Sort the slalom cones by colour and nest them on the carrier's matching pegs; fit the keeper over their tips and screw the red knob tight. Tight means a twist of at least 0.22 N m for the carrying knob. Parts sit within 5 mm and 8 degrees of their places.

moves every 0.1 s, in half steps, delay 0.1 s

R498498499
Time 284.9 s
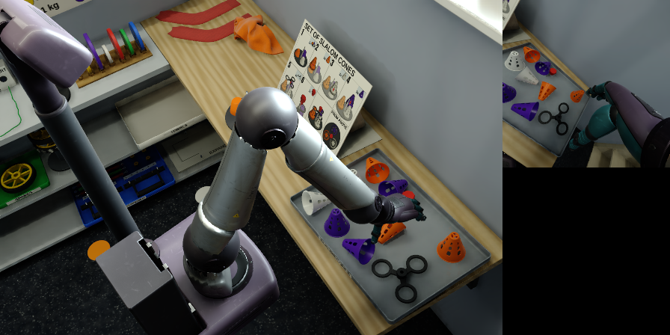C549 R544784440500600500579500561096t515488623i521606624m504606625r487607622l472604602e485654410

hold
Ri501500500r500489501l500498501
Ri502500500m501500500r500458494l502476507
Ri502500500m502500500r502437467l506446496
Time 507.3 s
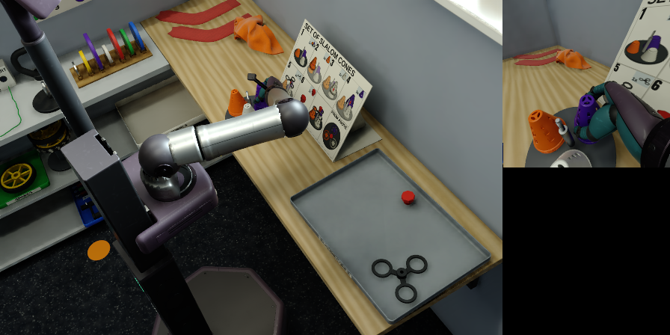C549 R459840627444575536548493588050t515512625i524573625m506582626r490541561l479540555e489757510

R498510499
hold
hold
hold
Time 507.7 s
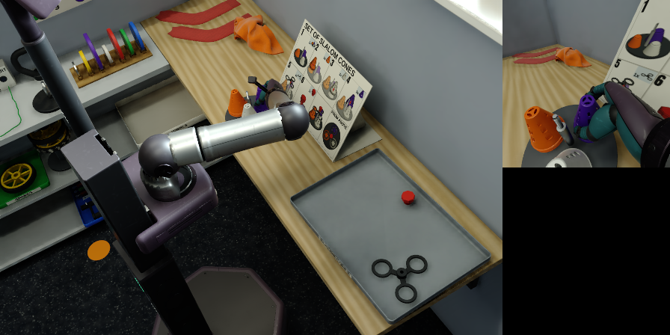C549 R459842627444575536548493588050t515512625i524573625m506582626r490541561l479540555e489759510

hold
Rt500502500m500498500
Rt500499500i500499500m500499500
Rt500498500i500502500m500502500
Rt500496500i500505500m500505500
Rt500494500i500513500m500507500r500500501l500500501
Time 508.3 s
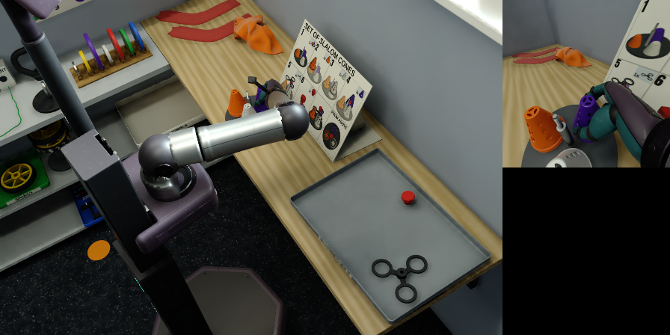C549 R459842627444575536548493588053t515510625i524573625m506583626r490541561l479540555e489759510

Rt500497500m500502500r500500502l500499502
Ri500508500l500499503
Rr500500502
Rr500500502l500500502
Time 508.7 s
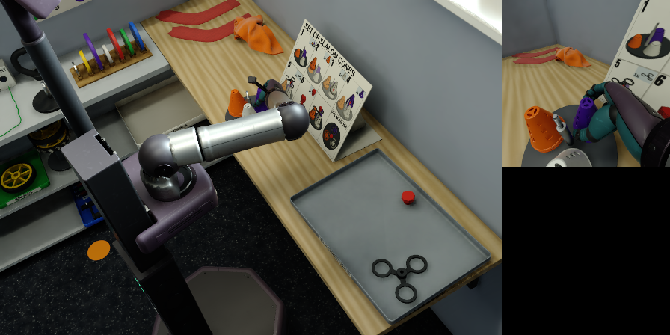C549 R459842627444575536548493588064t515507625i524586625m506587626r490541563l478539558e489759510

hold
Rr500500502
hold
Rr500499501
hold
R500496497
R501492498
R501484498
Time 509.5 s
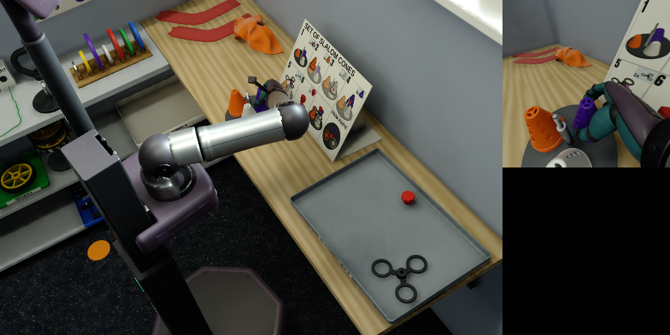C549 R459841627444575536548493588064t515507625i524586625m506586626r490540566l478540559e489758510

R501476498
R501466496
R504456495
R505448494
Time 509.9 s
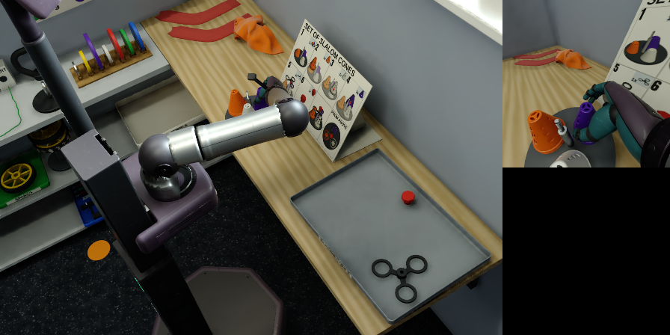C549 R459836627444575536548493588064t515507625i524586625m506586626r490540566l478540559e489754509

R507442492502502501500
R503444487502506501500t500488500i500513500m500513500
R503452481500512500500t500485500i500513501m500516500
R503462473500518500500t500487499m500513499
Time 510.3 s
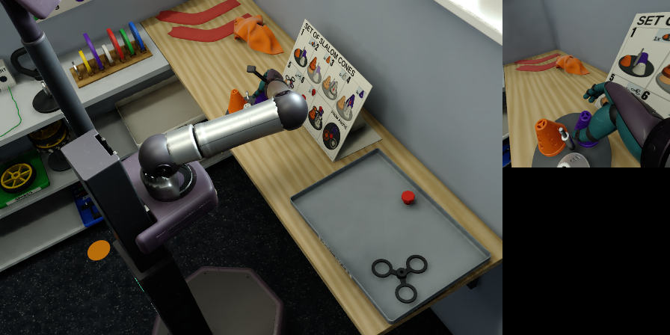C549 R461827625445575538551493586085t515497625i524597626m506597626r490540566l478540559e488744507

R501472466500524500500i500505499
R500484457502530501500i500503499
R497492452500534500500e493458483
R497498446500538500500e493466486
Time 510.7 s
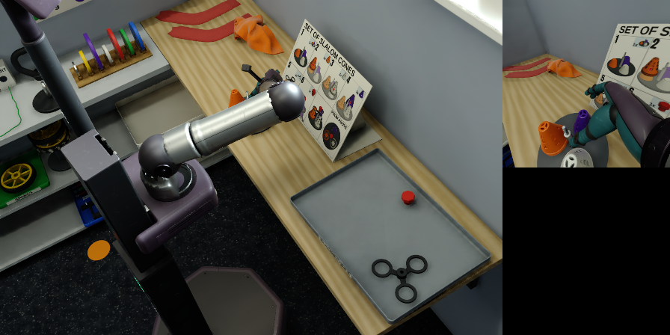C549 R461824619452574547564493576096t515491624i524602625m506602625r490540566l478540559e487735505

R496500444500540500500e491470495
R496502444500542500500e493474499
R497502446500542500500
R493506451500542500500
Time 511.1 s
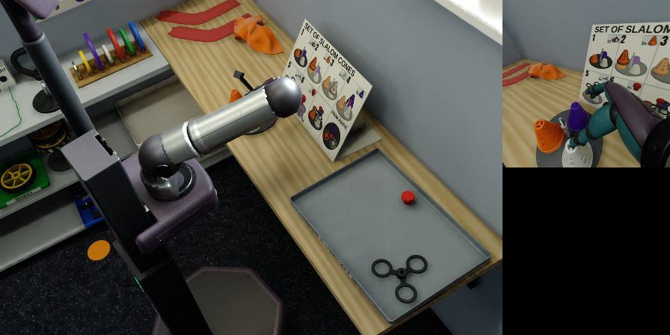C549 R461824610465574557581493558096t515491624i524602625m506602625r490540566l478540559e486730504

R487510454500542500500
R479518460500542500500
R471526464500544500500
R461534471500542500500
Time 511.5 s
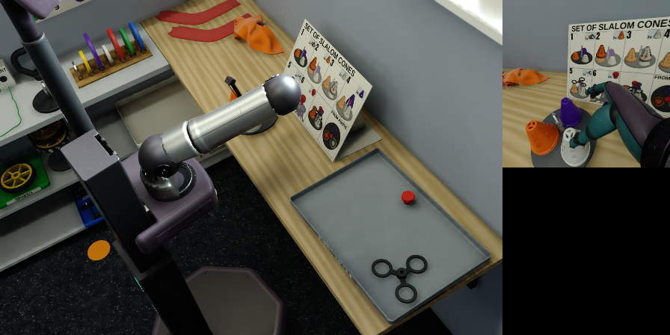C549 R459826603481574565593493535096t515491624i524602625m506602625r490540566l478540559e486733508

R456542477500542500500
R454548486500538500500
R456550493500532500500
R463546497500526500500
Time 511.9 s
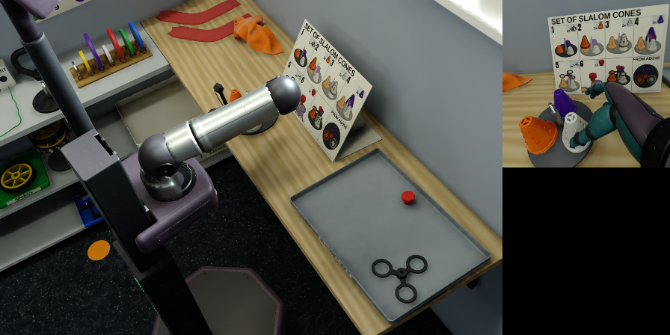C549 R452834600496574567599493513096t515491624i524602625m506602625r490540566l478540559e484746521

R470542501500520500500
R479538503500514500500
R486534507500508500500
R495532509
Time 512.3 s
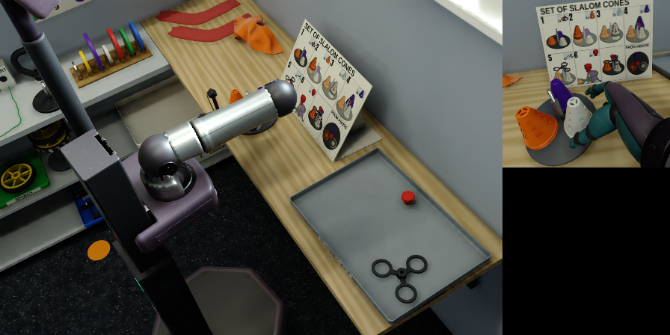C549 R448841601503574567600493503096t515491624i524602625m506602625r490540566l478540559e482756529

R498530509e495530509
R501530508
R498528509
R499524507
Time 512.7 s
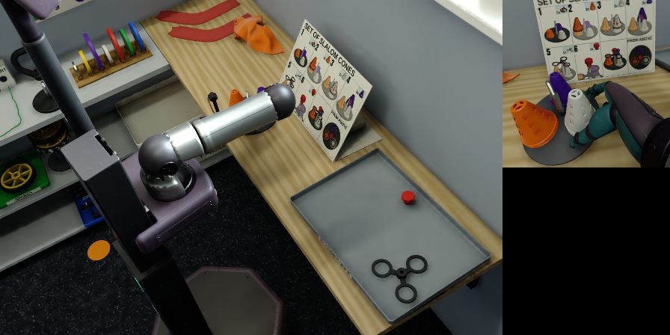C549 R448847603503574567600493503096t515491624i524602625m506602625r490540566l478540559e481761531

R498518506
R500514503
R499508502
R499504502
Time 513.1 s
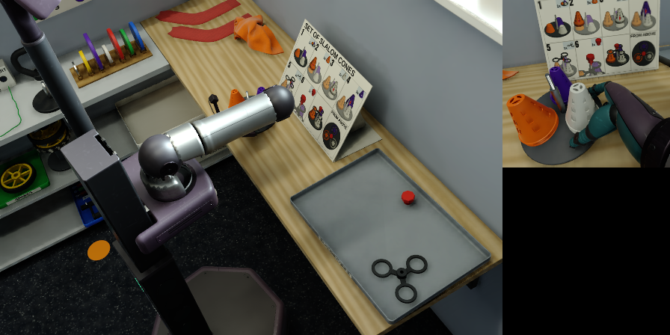C549 R448850604503574567600493503096t515491624i524602625m506602625r490540566l478540559e480763532

hold
hold
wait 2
Rt500506500i500494500m500494500
hold
